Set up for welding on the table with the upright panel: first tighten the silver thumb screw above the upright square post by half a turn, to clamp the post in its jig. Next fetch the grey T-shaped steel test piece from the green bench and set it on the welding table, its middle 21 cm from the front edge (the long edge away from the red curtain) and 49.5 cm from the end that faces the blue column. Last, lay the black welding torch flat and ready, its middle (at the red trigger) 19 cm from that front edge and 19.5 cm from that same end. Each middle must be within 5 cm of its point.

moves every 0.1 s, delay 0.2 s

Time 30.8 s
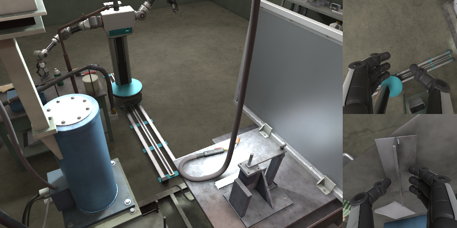C541 R157876841500597476600500501036t500472645i523526646m500526646r477526646e208792920 L512734935533594501497502400039t500529645i523472647m500473646r477472647e473696999

Rt500505500i500495500m500495500r500495500
hold
Rt500505500
Rt500505500i500495500m500495500r500495500
Rt500505500i500495500m500495500r500495500
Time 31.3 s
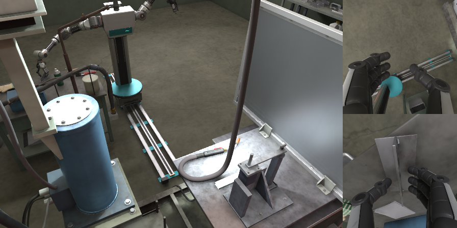C541 R157876841500597476600500501031t500475645i523523646m500523646r477523646e208792920 L512734935533594501497502400039t500529645i523472647m500473646r477472647e473696999

Rt500505500
Rt500505500i500495500m500495500r500495500
Rt500505500i500495500m500495500r500495500
Rt500505500i500495500m500495500r500495500
